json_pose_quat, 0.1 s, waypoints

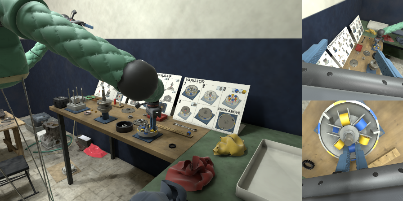R 641 -419 51, 0 1 -100, 46 89 1, 14. L 744 322 600, 35 -89 -30, -94 -33 -13, 110. Base. Camera -143 -1101 534, 71 63 -30, 66 -75 -1
{"right": {"position": [0.641, -0.419, 0.051], "rotation": [0.000, 0.236, 0.972, 0.003], "gripper": 0.014}, "left": {"position": [0.744, 0.322, 0.600], "rotation": [0.298, 0.633, -0.498, 0.512], "gripper": 0.110}, "base": [0.000, 0.000, 0.000]}

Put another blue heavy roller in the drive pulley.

{"right": {"position": [0.641, -0.419, 0.050], "rotation": [0.000, 0.238, 0.971, 0.001], "gripper": 0.028}}
